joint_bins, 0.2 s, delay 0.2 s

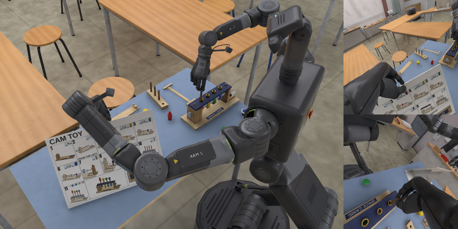R joints 106 50 -110 111 -55 55 121, 378 -126 941, 0 -2 -100, -24 97 -2, 3, tips 15 38 124, 20 57 125, 3 56 125, -10 40 66, -22 40 60. L joints 86 57 -64 69 112 -82 -21, 539 328 1052, -22 -26 -94, -76 65 0, 0, tips 15 -38 125, 16 -55 126, 6 -43 74, -10 -40 66, -21 -39 59. Torso joints 279. Base. Camera -96 866 1878, 38 -58 -72, -84 -54 0

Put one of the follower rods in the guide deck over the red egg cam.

122 126 126 127 124 123 126 1 128 128 128 128 128 128 128 128 128 128 128 128 128 128 128 128 128 128 128 128 128 128 0 128 128 128 128 128 128 128 128 128 128 128 128 128 128 128 128 128 128 128
